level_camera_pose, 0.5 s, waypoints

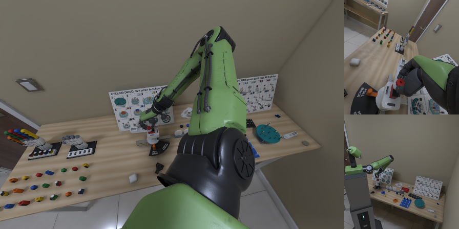R -138 565 377, -1 100 -9, -100 -1 4, 18, tips 15 30 124, 24 62 126, 6 63 126, -10 42 57. Base. Head -58 50. Camera 758, 0 77 64, 100 0 0
R466641344499600491400499504018t500500500i500500500m500500500r500500500 B500500500 E500500

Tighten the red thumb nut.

R466641345499600491400499503030t500495500i500506500m500507500r500499505
